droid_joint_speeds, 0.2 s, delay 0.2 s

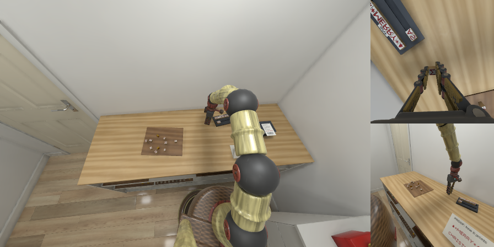R joints -16 40 30 68 1 42 -75, 685 188 933, -1 1 -100, -100 0 1, 19. Torso joints 355. Base. Camera 49 213 1833, 53 14 -84, 26 -96 0

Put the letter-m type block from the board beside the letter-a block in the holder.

[0.33, 0.28, -0.15, -0.30, -0.03, 0.17, -1.20, 0.90, 0.000, 0.000, 0.000, 0.00]
